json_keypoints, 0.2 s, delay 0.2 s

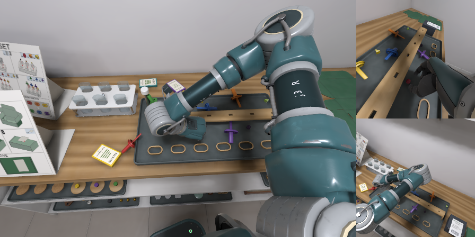R 417 -197 936, 32 -10 -94, -30 -95 0, 17, tips 15 24 124, 15 69 125, 7 44 74, -10 40 66, -21 39 60. Base. Head -21 53. Camera 123 -30 1444, 57 -21 -80, -35 -94 0
{"arm": {"points": [378.5, -184.4, 1048.8, 422.6, -179.1, 935.8, 411.5, -214.3, 935.9], "thumb": [15.1, 24.5, 124.3], "index": [15.2, 69.2, 125.5], "middle": [6.5, 43.6, 74.1], "ring": [-9.9, 40.3, 66.1], "little": [-21.1, 39.1, 59.6]}, "base": [0.0, 0.0, 0.000], "head": [-0.359, 0.920]}

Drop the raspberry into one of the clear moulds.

{"arm": {"points": [379.1, -190.1, 1037.0, 423.3, -184.7, 924.1, 412.2, -220.2, 924.1], "thumb": [15.1, 24.3, 124.3], "index": [15.3, 69.3, 125.3], "middle": [6.4, 43.5, 73.4], "ring": [-10.0, 40.1, 65.8], "little": [-21.4, 39.1, 59.0]}, "base": [0.0, 0.1, 0.000]}
